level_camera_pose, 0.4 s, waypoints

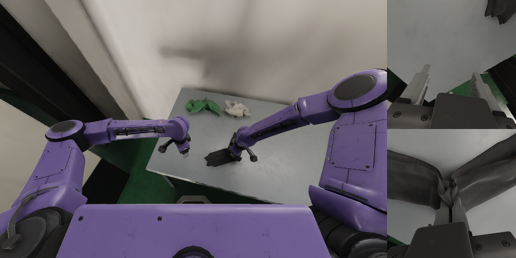R 232 702 279, 0 100 0, 75 0 66, 9. L -60 615 268, 0 100 0, 49 0 -87, 70. Base. Head 0 57. Camera 1541, 0 84 54, 100 0 0
R558676320500600500575500566009 L485654317500600500549500413070 B500500500 E500500

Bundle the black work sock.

R552637329500600500589500546006
